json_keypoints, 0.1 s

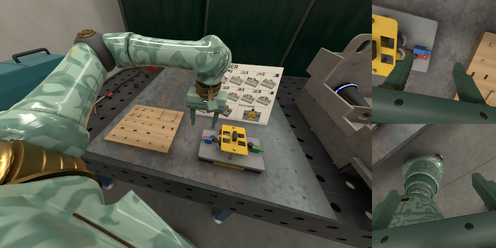R 335 -195 333, 0 0 -100, 0 -100 0, 110. L 438 178 197, 1 0 -100, -36 93 0, 60. Base. Head 35 44. Camera 145 47 498, 59 41 -70, 57 -82 0
{"right": {"points": [334.8, -195.0, 452.6, 334.6, -129.8, 332.7, 334.6, -259.8, 332.5]}, "left": {"points": [437.5, 178.7, 317.0, 424.0, 215.9, 196.8, 452.6, 140.9, 197.2]}, "base": [0.0, 0.0, 0.000], "head": [0.611, 0.769]}

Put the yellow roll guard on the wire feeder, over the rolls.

{"right": {"points": [334.6, -194.7, 452.7, 334.5, -129.7, 332.7, 334.5, -259.7, 332.7]}, "left": {"points": [425.8, 195.4, 321.5, 411.2, 233.3, 201.7, 439.8, 158.3, 201.3]}}
